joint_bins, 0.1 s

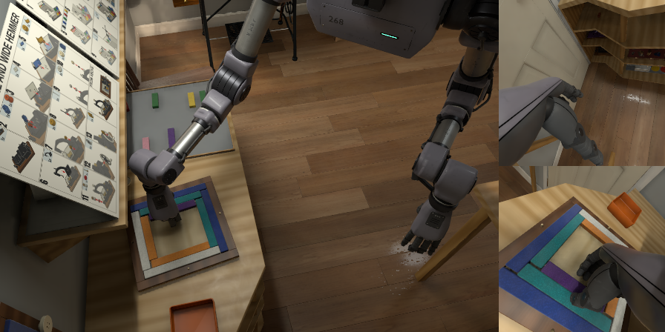R joints 19 13 63 27 -75 -59, 473 -363 836, -24 -26 -93, 59 72 -36, 33, tips 15 23 125, 23 71 125, 5 71 126, -11 40 66, -27 38 59. L joints -32 9 126 6 -80 6, 224 299 916, -38 0 -92, -92 -1 38, 96, tips 15 12 123, 26 -105 124, 5 -106 125, -16 -106 122, -40 -102 103. Torso joints 705. Base. Camera 835 141 1881, -49 -29 -82, -48 87 -3

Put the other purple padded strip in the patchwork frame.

128 128 130 128 126 129 88 128 128 128 128 128 128 128 128 128 128 128 128 128 128 128 128 128 128 128 128 128 255 128 128 128 128 128 128 128 128 128 128 128 128 128 128 128 128 128 128 128
